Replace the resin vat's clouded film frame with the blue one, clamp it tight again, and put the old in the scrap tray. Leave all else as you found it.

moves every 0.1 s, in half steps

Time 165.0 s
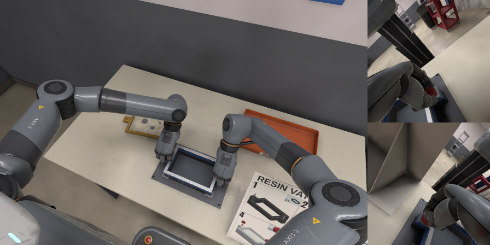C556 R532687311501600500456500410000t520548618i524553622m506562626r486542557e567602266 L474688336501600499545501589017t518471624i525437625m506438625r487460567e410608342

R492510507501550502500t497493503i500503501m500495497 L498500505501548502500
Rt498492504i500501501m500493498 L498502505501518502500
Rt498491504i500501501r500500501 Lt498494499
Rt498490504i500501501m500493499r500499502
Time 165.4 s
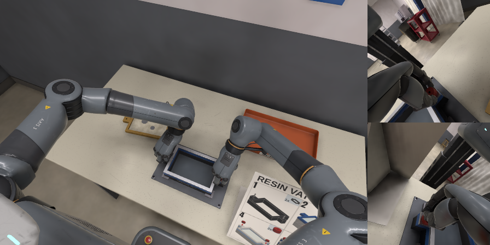C556 R531687311501600499438500422000t520546619i524555624m506562626r486543557e569602262 L474688337500600499563501577017t518471624i525437625m506438625r487460567e414608341

Rt497489504m500494498r500499503 Lt498492498i500505498
Ri500502501r500499504 Lt499491498i499506498m500502499
Rt497488504i500503501m500496498 Lt499495498i500501498m500497499
Rt497481504i501510501m500503498r500499504 Lt499502498i501495498m500491499
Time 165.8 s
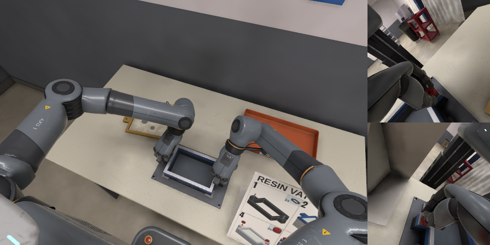C556 R531687311500600499438500422000t520545620i524557625m506562627r487541561e569602262 L474688337500600499563500577019t517472625i525436625m506437625r487460567e414608341

R499514510t497473504i502518500m500512498r500499505 Lt499509498i501487498m500483499
Rt496470504i502519500m500515498r500499505 Lt499511498i501485499m500484500
Rt494467505 Lt500511499i501490501m500493500
Rt493464504m500506500 L504502502t501506501i500497502
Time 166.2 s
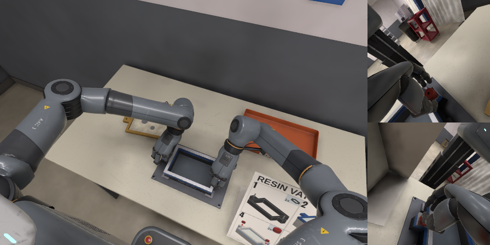C556 R530687311500600499438500422020t522540619i526577625m506576624r487540566e569602262 L474688337500600499563500577045t516482622i526421623m506420624r487460567e414608341

Rt492460504 Lt501502501
Rt491457503
Rt491454502 Li500501500m500501501
Rt490452501
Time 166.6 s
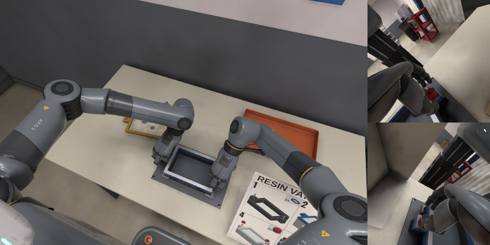C556 R529686309500600499438499422029t521533619i526578625m506578625r487540567e569602261 L474688336500600500563500577046t517485623i526422625m506421624r487460567e414608341

Rt490451499
Rt490451498 L505504509498498501500
L505502509498496501500
R513518527t490454498 L504502511498492501500
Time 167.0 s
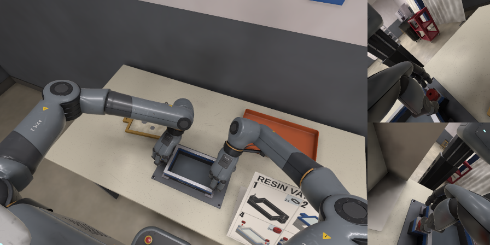C556 R529686308500600499438499422032t520530621i526578625m506578625r487540567e569602261 L474687336500600500562500578046t517485623i526422625m506422625r487460567e414607341

R513514527t491457498 L503502510497470499500e486494503
R513508527t491459498 L503504510497430499500
R513498527t491461498 L503504510500400500500
R511488524t493465499 L501504506498392501500e418494501
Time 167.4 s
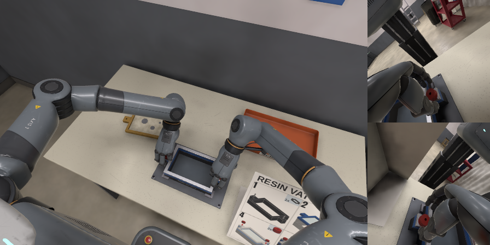C556 R530685311500600500438500422061t513500622i526578625m506578625r487540567e569601262 L474687336500600500521500598046t517485623i526422625m506422625r487460567e405607342

R501476506t502508501 L501502502499390498500
R500462496t505519503 L499498494501388497500
R500462491t505519502 L500498491499398498500e416478485
R502466495 L502502495499416498500e438470487
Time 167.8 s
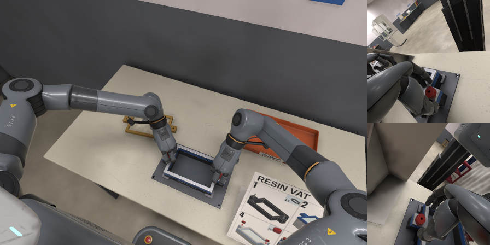C556 R530679312500600500438500422051t516511624i526578625m506578625r487540567e570598261 L474687336501600500444500583046t517485623i526422625m506422625r487460567e386604340

R504476503500502500500 L503504501499440498500
L503504501499472498500
L500502500
R499500498
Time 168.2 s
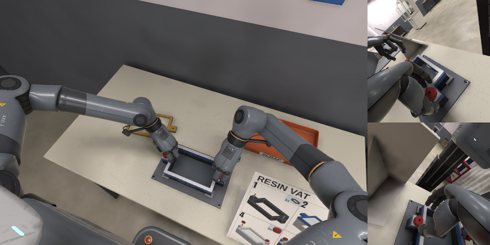C556 R531676312500600500437500422047t517515624i526578625m506578625r487540567e571597259 L475688336501600500424501565046t517485623i526422625m506422625r487460567e381601338

hold
hold
Lt500498501i500503500m500503500
L501502502500502500500t500493501i499508500m500509500
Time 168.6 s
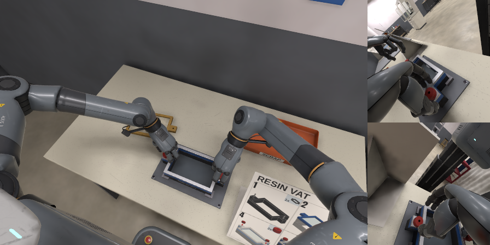C556 R531675312500600500437500422047t517515624i526578625m506578625r487540567e571597259 L475688336501600500424501565045t517484623i526423625m506423625r487460567e381601338

L501500502500506500500t500488500i499513500m500513500
L498500501500516500500t500488500i499513500m500513500
L497502499501548502500t500489499i499507499m500506499
L498502501501582502500t500499500i500505500m500505500
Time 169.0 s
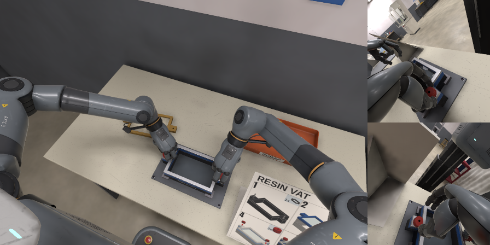C556 R531675312500600500437500422047t517515624i526578625m506578625r487540567e571597259 L474688336501600500437500577020t517472624i525436625m506436625r487460567e384603339

R501500502 L501502502500596500500t501490497i499508498m500507497r500500499e580522515
L501502502498600501500t502479493i499514496m500513495r500500497
L498502501501602502500t503469487i499518493m500517492
L498502501501598502500r500500497e582504502
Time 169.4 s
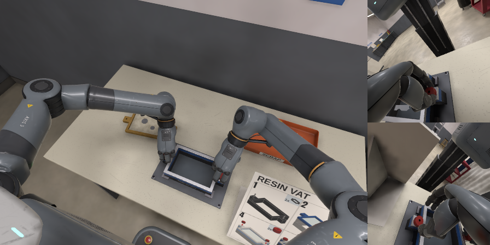C556 R531675312500600500437500422047t517515624i526578625m506578625r487540567e571597259 L475688336502600499505501600012t518468623i525440624m506439624r487460564e401608342

L497502502501584502500r500500497
L498502501501564502500t503474489i499516494m500513494r500500497
L497502502501534502500t502478491i499514495m500511495r500500497
Lt501480493i499511496m500508496r500500497
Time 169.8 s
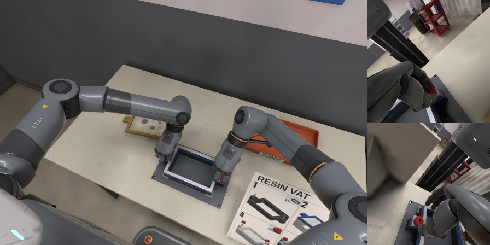C556 R531675312500600500437500422047t517515624i526578625m506578625r487540567e571597259 L475688337500600498551501586010t518467623i525439625m506442624r487460561e411608342

Lt500485495i499511497m500508497
Lt500488497i499509498m500506498r500499498
R498500501 Lt500490498i499508498m500505499
Lt500493498i500506498m500504499r500499499
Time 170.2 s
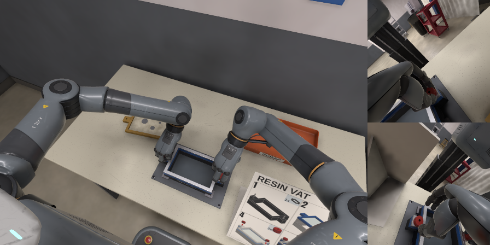C556 R531675312500600500437500422047t517515624i526578625m506578625r487540567e571597259 L474688337500600498551501586012t518469623i525440625m506441624r487459558e411608342

L499502503t500496499i500502499m500501499r500500501
Lt500500499i500498500m500499499r500501502
R500500500 Lt500502500i500497500m500497500r500501503
L500502500500500500500t500504500i500495500m500495500r500501503
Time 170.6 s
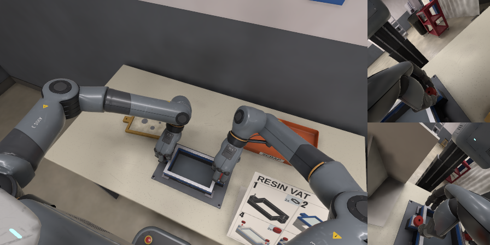C556 R531675312500600500437500422047t517515624i526578625m506578625r487540567e571597259 L474688337500600499551501586016t518470623i525437625m506439624r487460560e411608342

L498502501500502500500t500505500i501495500m500494500r500500503
Lt499510500i501490500m500489500r500500504
R498488501 L498480501t499512500i501488500m500487500r500500504
R498472501 L499454503500498500500t499509500r500500503
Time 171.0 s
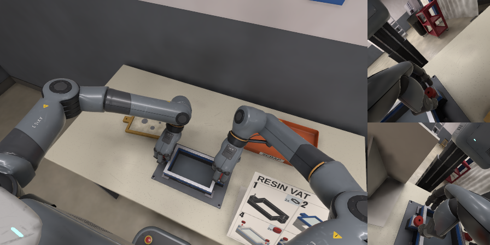C556 R531675312500600500437500422047t517515624i526578625m506578625r487540567e571596259 L474687337500600499552501585036t517480623i526427625m506427624r487460564e411607342

R492462509500506500500 L492436509500482500500r500500502e473464506
R484462521500516500500 L478430522500460500500e446458505
R478472533500528500500 L467448535499438498500e425468501
R470484545500536500500 L458476547499420498500r500500501e415478495
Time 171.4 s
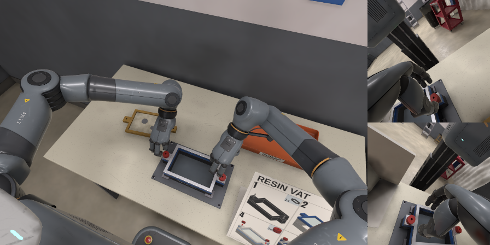C556 R528667316500600500428500430047t517515624i526578625m506578625r487540567e570594260 L470673341501600500526500597046t517485623i526422625m506422624r487460566e400599342

R468494548500538500500 L452494553500412500500
R469498547500538500500 L451500551498410501500
R471498546501540502500e493498516 L452498550497410499500
R471500546501540502500e494502515 L454500549500410500500
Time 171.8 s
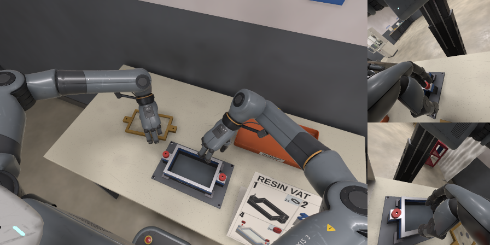C556 R521666326500600499411500454047t517515624i526578625m506578625r487540567e568596264 L460673352501600499460501592046t516485623i526422625m506422624r487460567e381596338

R471500546502540499500e492502514 L452500550502410499500
R469502547502540499500 L449500547500410500500
R469498550501540502500 L450496549500410500500
R468500548501540502500 L451500548500410500500e437470453
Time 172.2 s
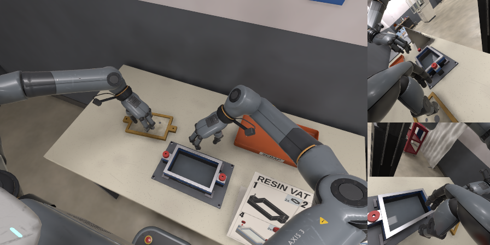C556 R514666337500600499402500482047t517515624i526578625m506578625r487540567e566597267 L449672363500600500411500546046t516485623i526422625m506422624r487460567e364591329

R469500547502540499500 L452502550502410499500e447466454
R473500545502538499500 L454500549502410499500e458468459
R475502542503536501500 L457500545502418499500
R476502539503532501500 L463500540502428499500
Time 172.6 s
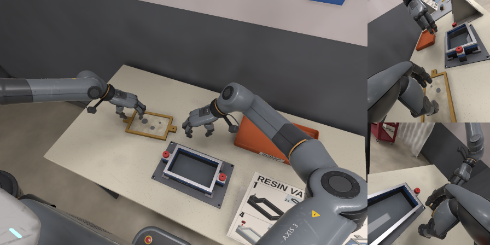C556 R508666347500600500401500511047t517515624i526578625m506578625r487540567e564597271 L439672373500600501402501481046t516485623i526422625m506422624r487460567e354585320

R477502536500530500500 L465502536500432500500
R477504536500530500500 L470504536500434500500
R475506537502530499500 L470506536503434501500e478520482
R473506538502530499500 L468512537503430501500e481532488
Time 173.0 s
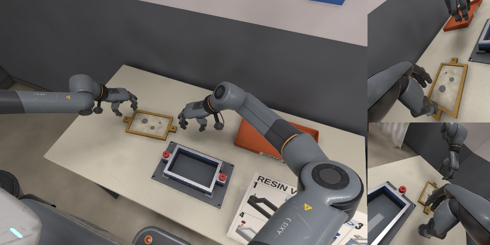C556 R502667355500600499406500534047t517515624i526578625m506578625r487540567e561596274 L432673381500600500423500436046t516485623i526422625m506422624r487460567e350586316

R472508544502534499500 L458520544501420502500e493536499
R474512543501534502500 L459528546501422502500
R480516534501526502500 L469542538503438501500
R489518520502516499500 L483544526503462501500
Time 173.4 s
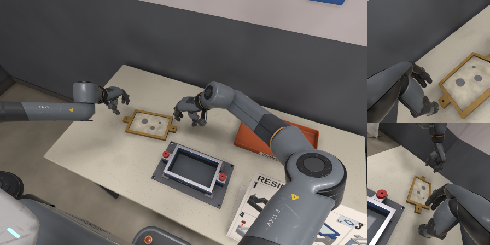C556 R496669363500600499416500554047t517515624i526578625m506578625r487540567e556596279 L424679390500600500467500406046t516485623i526422625m506422624r487460567e350593317

R496510509 L493526513503482501500
hold
hold
hold
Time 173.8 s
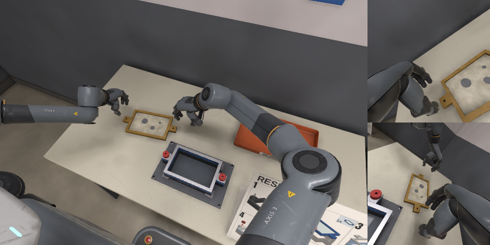C556 R496671364500600500418500557047t517515624i526578625m506578625r487540567e555596280 L423682392500600501475501403046t516485623i526422625m506422624r487460567e350596318

hold
hold
R495498503501502502500
R483492507502504508500
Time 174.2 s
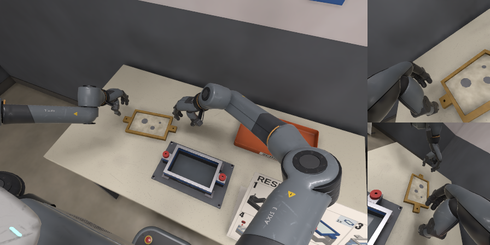C556 R495670365500600500418499557047t517515624i526578625m506578625r487540567e555596280 L423682392500600501475501403046t516485623i526422625m506422624r487460567e350596318

R463482516506508515500e494502506 Le500498500
R445472529510512522500e490500510
R432462538512518530500e489500513
R425454547512526537500e486504515
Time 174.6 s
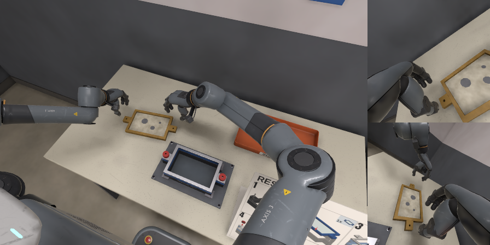C556 R484665371484598507425483564047t517515624i526578625m506578625r487540567e553596282 L423682392499600501475501403046t516485623i526422625m506422624r487460567e351596318

R425450554511534540500e482508517
R430450558508544542500e479508519
R444456559502552540500e477508520
R458470556497556536500e476510518 Le501498502
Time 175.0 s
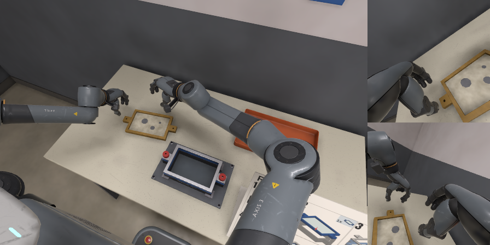C556 R468654383460589520456462582047t517515624i526578625m506578625r487540567e548597286 L423682392499600501475501403046t516485623i526422625m506422624r487460567e351595318

R475492549492560530500e474510519
R496520537484562521500e475512517
R513542523481558506500e475514517
R526564501476552490500e475512517
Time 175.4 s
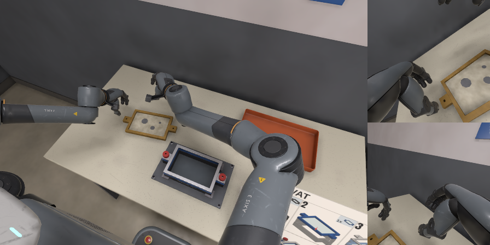C556 R465656392458586529501468595047t517515624i526578625m506578625r487540567e543599290 L423682392500600501475501403046t516485623i526422625m506422624r487460567e351595319

R536578482471542477500e475506517
R540580466468532468500e477502513
R540578452466524464500e482502508
R535564448470514467500e484502509
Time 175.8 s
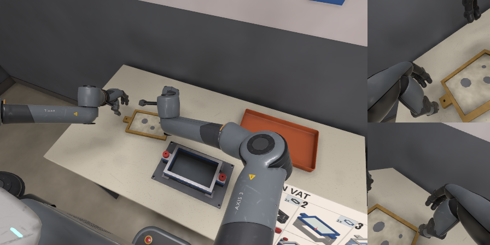C556 R474674386482597516521488597047t517515624i526578625m506578625r487540567e538600292 L423682392499600501475501403046t516485623i526422625m506422624r487460567e351595319

R530550451473508472500e486498508
R523536459478506478500e488498507
R512522473485504486500e490502506
R506508487
